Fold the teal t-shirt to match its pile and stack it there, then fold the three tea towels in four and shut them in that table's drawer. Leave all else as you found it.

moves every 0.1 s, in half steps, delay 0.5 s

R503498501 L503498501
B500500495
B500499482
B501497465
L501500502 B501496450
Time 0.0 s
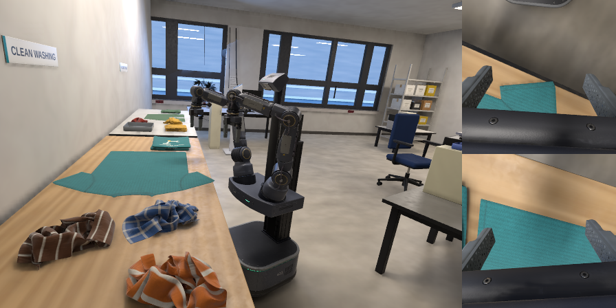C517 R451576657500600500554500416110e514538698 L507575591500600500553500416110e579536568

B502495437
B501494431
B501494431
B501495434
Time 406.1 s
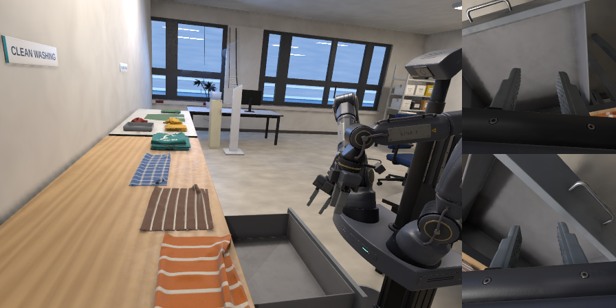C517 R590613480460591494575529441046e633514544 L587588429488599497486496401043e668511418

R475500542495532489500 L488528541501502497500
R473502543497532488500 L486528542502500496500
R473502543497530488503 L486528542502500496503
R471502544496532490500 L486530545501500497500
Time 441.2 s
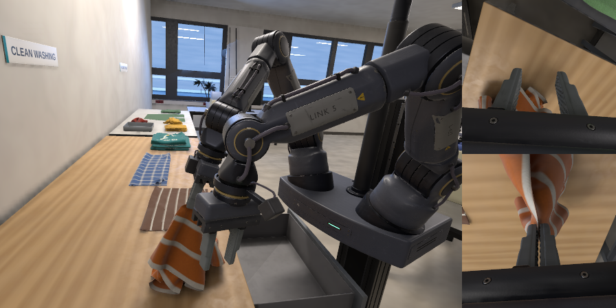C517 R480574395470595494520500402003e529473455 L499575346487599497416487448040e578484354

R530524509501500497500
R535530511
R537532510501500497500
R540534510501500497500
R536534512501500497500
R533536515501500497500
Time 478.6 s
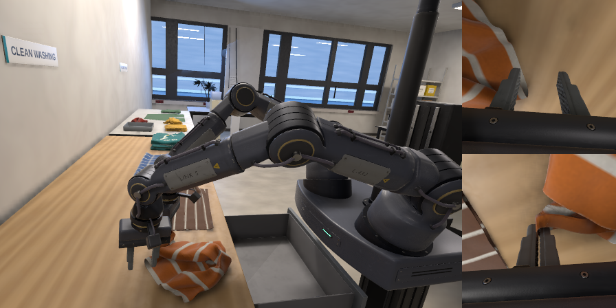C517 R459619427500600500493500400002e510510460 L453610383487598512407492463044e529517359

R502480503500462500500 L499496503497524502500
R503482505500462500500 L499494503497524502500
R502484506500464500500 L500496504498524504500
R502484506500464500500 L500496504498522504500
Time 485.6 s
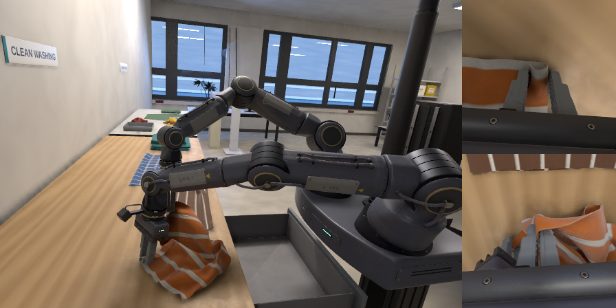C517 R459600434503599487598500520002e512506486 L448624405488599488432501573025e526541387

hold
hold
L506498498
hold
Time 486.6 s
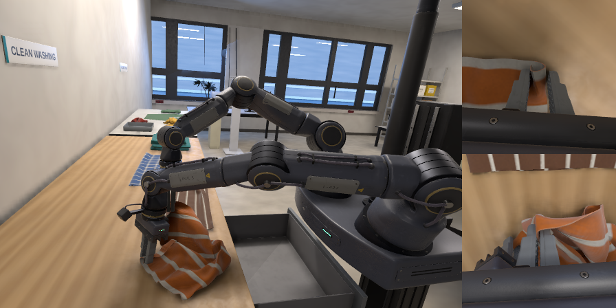C517 R459600434503599487598500520002e512506486 L448624406488599488432501574021e526541387

L506496498501500502495
hold
L503496498500500500495
hold
hold
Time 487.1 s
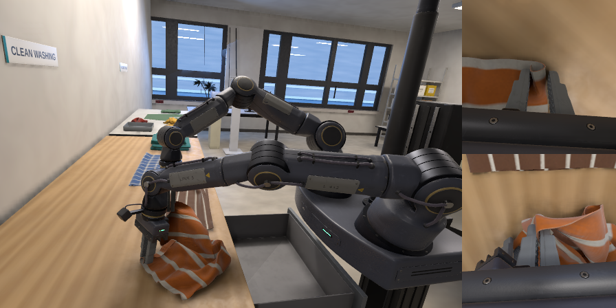C517 R459600434503599487598500520002e512506486 L448624405488599488432501574021e526541387

L503496498
L503496498500498500497
hold
hold
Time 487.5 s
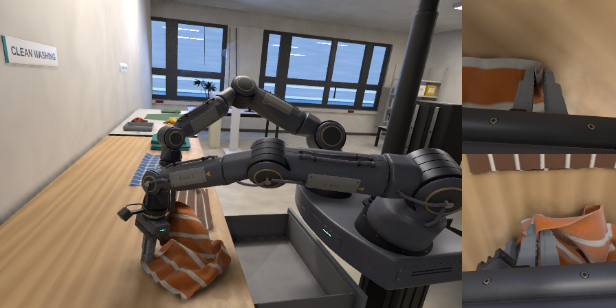C517 R459600434503599487598500520002e512506486 L449624405488599488432501574011e526540387

hold
L504498500501500502495
hold
hold
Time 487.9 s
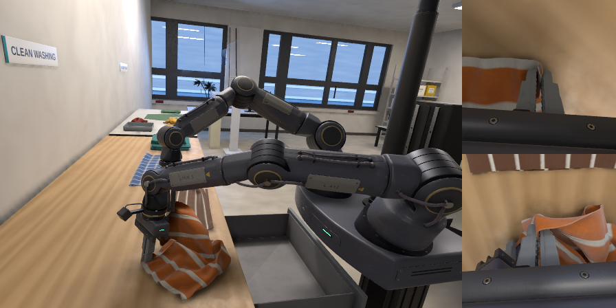C517 R459600434503599487598500520002e512506486 L449623405488599488432501573006e526540387

hold
hold
hold
L505500497
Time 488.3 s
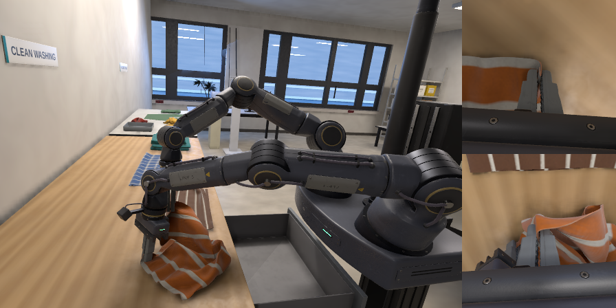C517 R459599434503599487598500520002e512506486 L449623405488599488432501573003e526540387

hold
hold
L503502498
hold
hold
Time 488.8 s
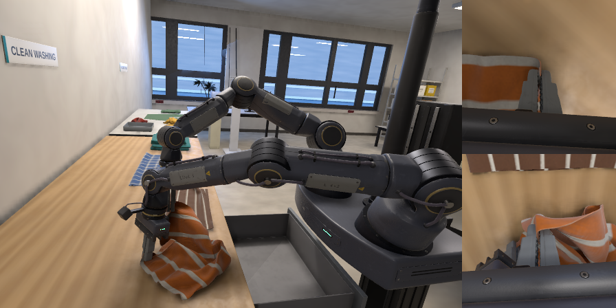C517 R459600434503599487598500520002e512506486 L449623405488599488432500573003e526539386

R503494501500498500500 L507484496502496503500
R504490502500496500500 L511464491508488505500
R507484503498496501500 L514440481512482507500
R508480502499496503500 L518432477514476507500
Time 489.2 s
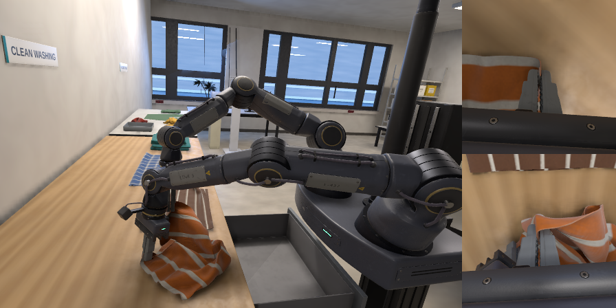C517 R459600434503599487598500520002e512506486 L449623405488599488432500573003e526539386

R506476501500494504500 L522426472514472507500
R507474500500490504500 L526432469513472506500
R506472498500488507500 L527438461509470504500
R506470498498488508500 L532440453507468503500
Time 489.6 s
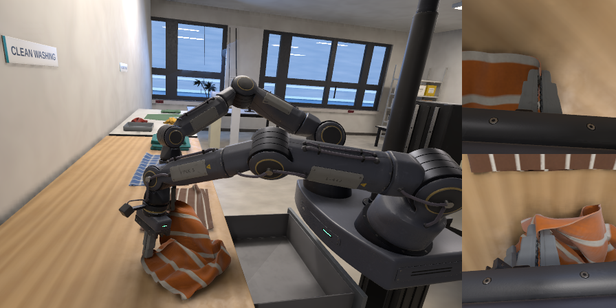C517 R460598434503599487598500522002e513506486 L450618404486599491428496569003e526533383

R508466497499488510500 L536442449506468501500
R508462497499488510500 L538448447506470501500
R508460495499486510500 L539448442507468503500
R508460495498486508500 L541450441507468503500e539448456
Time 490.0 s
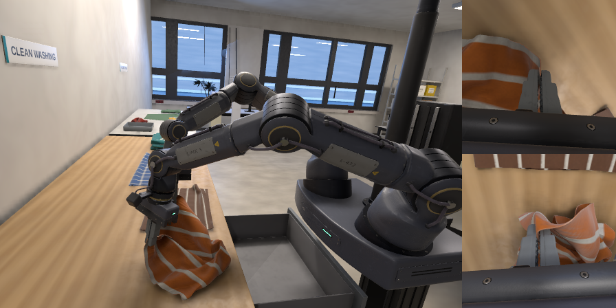C517 R461594435501599486596503527002e514502488 L454604399482598497417487554003e529514373

R510458496499488510500 L540448444506468501500e541452460
R510456496499488510500 L538446445504468502500
R511454495499486510500 L538442447505472504500
R512454497500484512500 L540442451505478504500
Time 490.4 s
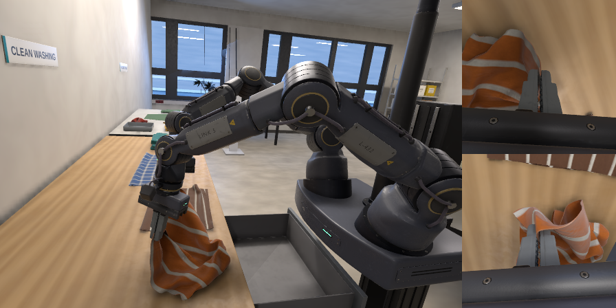C517 R462587434495599485593510535002e518497490 L461593388481598496407483533003e535500364

R515452498501482513500 L540440451503482505500
R518450495503482512500 L541438453503484505500
R520448494502482511500 L541438453502486506500
R521446496502482511500 L539438454502486506500
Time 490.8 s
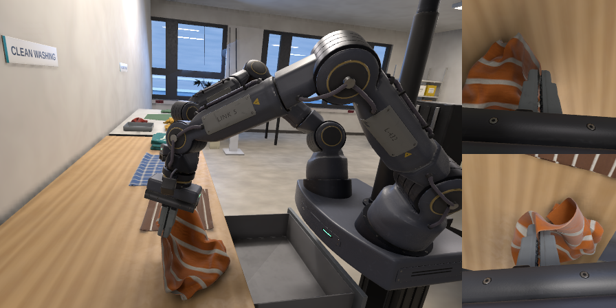C517 R463578433490598484589516543002e522492492 L469583377479598496403480510003e544488356

R522444498501482513500 L539438456503486505500
R525442498501480513500 L539436461503486505500
R524440501501480513500 L539438468502488506500
R525440505503482512500 L539438475502488506500
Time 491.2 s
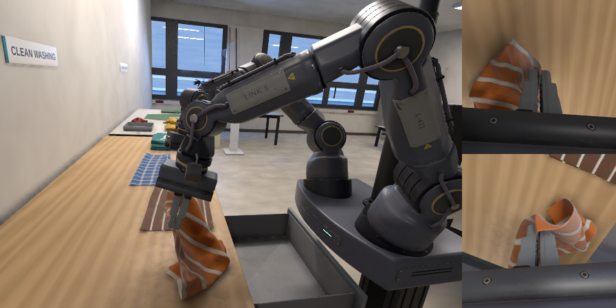C517 R466569433483597484581523554002e528485494 L477570367476597496403476497003e556478350

R523438507503486512500 L537434484502488506500
R523438507503488512500 L533432493500492507500
R524434511503492512500 L534432497497496507500
R523430514502494511500e545478514 L535430499495498508500
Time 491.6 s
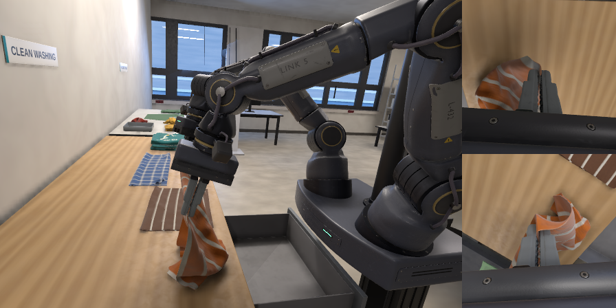C517 R471556432476595481569530566002e537477497 L485556358471596495405471486003e573469346

R525428513504494510500 L535428499496498509500
R527428513504494510500 L534426497496498509500
R534426512503494512500 L533426496496498509500
R536426512503494512500 L533426496495500508500
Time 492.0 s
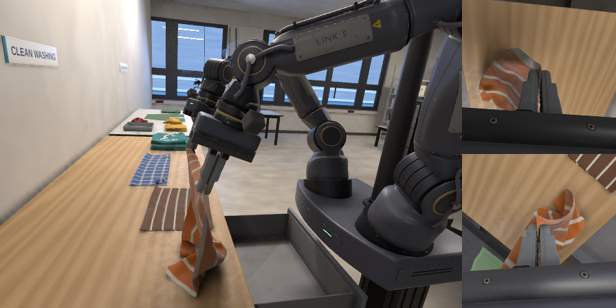C517 R475544432471593479560535572002e544473499 L491544357467594495408467481003e583465345

R538422511503494512500 L535422499496500509500
R534424512502496511500 L536420501496500509500
R535420513502496511500 L536418501496498509500
R536420515502494511500 L535420499496498509500
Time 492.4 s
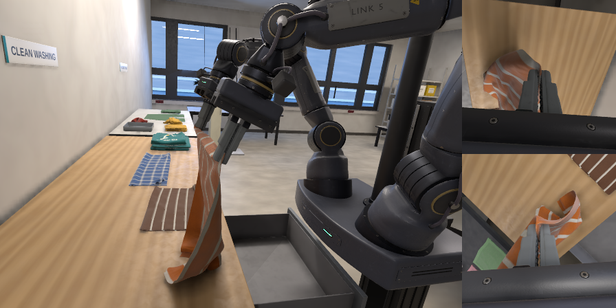C517 R481530433465591478553538576002e555468501 L498529357461592493410461481003e595461345

R529436512503496508500 L528438499495500508500
R521454510503498505500 L519458497
R508478509 L510482496
L502494496498498501500
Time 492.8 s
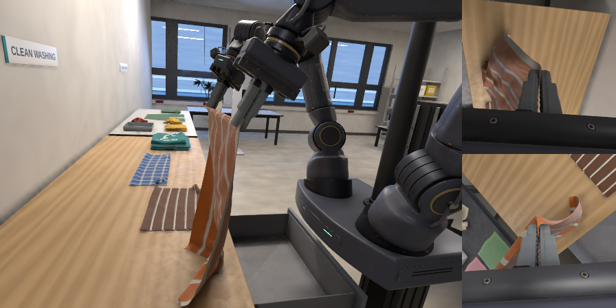C517 R489512434458587476545543578002e572462502 L506511358454589492413453481003e609460345

hold
hold
hold
hold
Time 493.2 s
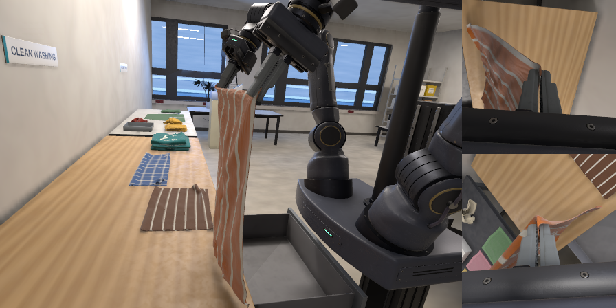C517 R494502435455586476540544580002e578461501 L510502359451587491415450482003e614460345

hold
hold
hold
hold
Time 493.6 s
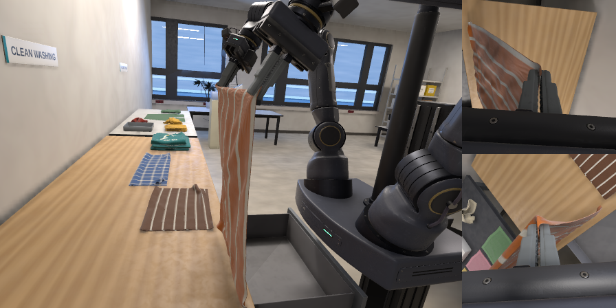C517 R494502435455586476540544580002e579461501 L510502359451587491415450482003e614460345

hold
hold
R510500508 L512498497
R523500509 L526498500
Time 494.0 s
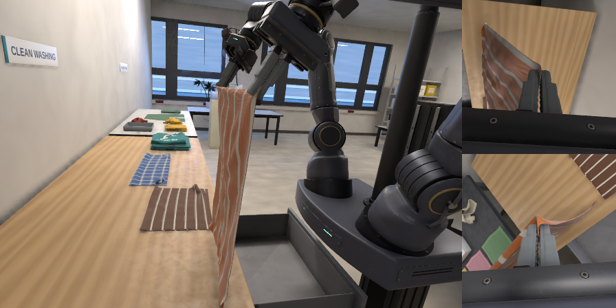C517 R494502435455586476540544580002e579461501 L510502359451587491415450482003e614460345

R539498513501502502500 L540498503
R547498515 L546498506
R549500514 L550502508
R546504513 L548504508
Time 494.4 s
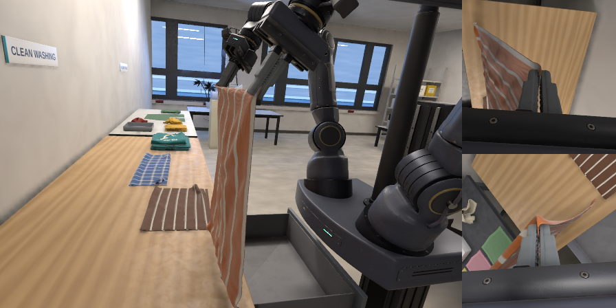C517 R494502435455586476540544580002e580461501 L510502359451587491415450482003e615460345

R544506513 L545506507
R542508514 L544508505
R543514515 L546514506
R543522515e558508487 L546522506
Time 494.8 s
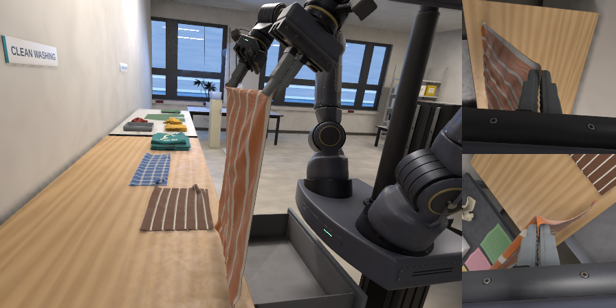C517 R502502437454585476540544580002e588460500 L518502360450586491416449482003e620461345

R540530515 L544530505
R534534512 L535534503
R521540510 L522540500
R510544508 L509544499
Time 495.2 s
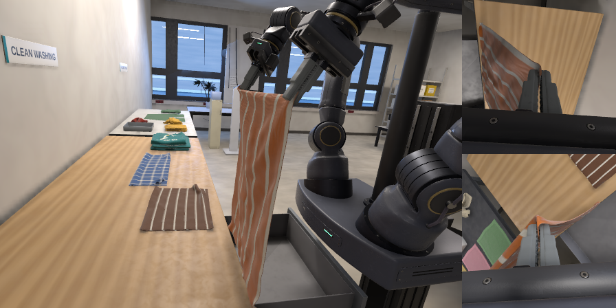C517 R511503438454585476540544580002e600460498 L527504362450586491416450482003e629463344

R496544505 L496544498
R488540503 L488536496
R476526499 L477524493
R466512498 L467514493
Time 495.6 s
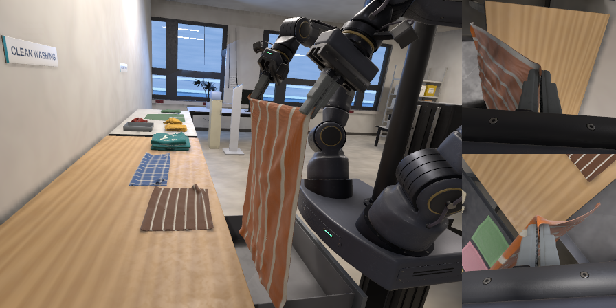C517 R519510440454585476540544580002e611462496 L535510364450586491416450482003e637466344

R453504497 L455508489
R447502496 L449504487
R446500494 L448502486
R449502495 L449502487
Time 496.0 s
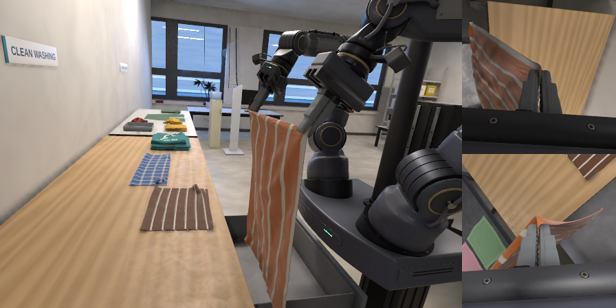C517 R518518440454586476540544580002e611462496 L534518364451586491415450482003e637466344

R452502495 L451502486
R450502496 L451502486
R451502498 L451502486
R453504497 L454502487
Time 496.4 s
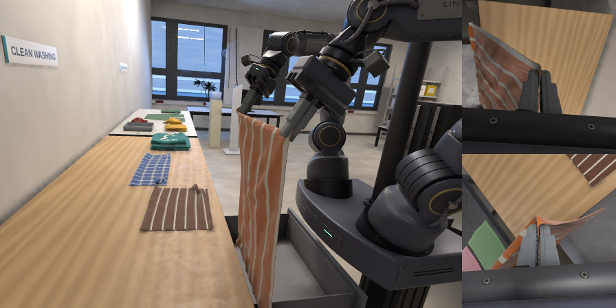C517 R507519438455586476540544580002e597460498 L523520362451587491415450482003e627462345

R455504496 L455504486
R454504494 L455504486
R452504495 L456506487
R452506495e436518508 L457506489
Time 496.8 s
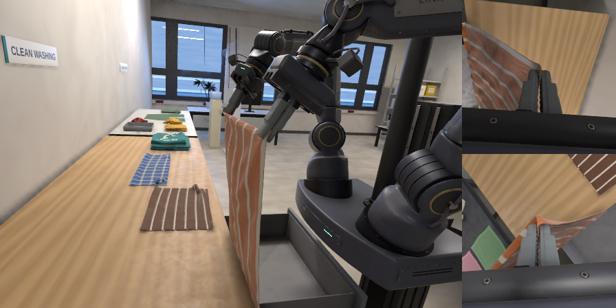C517 R497520436455586476540544580002e584460500 L513520360451587491415450482003e617461345

R455510496 L457510489
R456512497 L457510489
R466510498 L467508490
R478508500 L479506492
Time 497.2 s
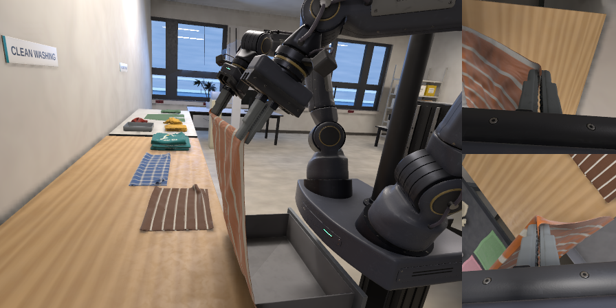C517 R488521434455586476540544580002e571463502 L504521358451587491415450482003e609460345

R491504501 L490502495
hold
hold
hold
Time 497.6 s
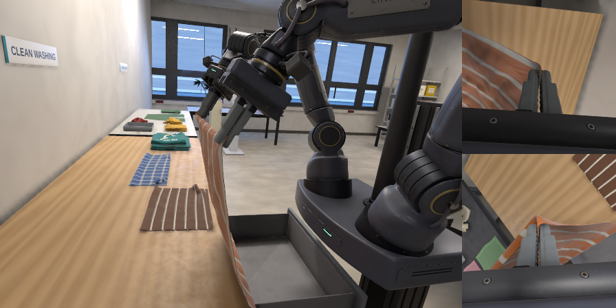C517 R480523432455586476540544580002e562465502 L496523356451587491415450482003e602460345

hold
hold
hold
hold
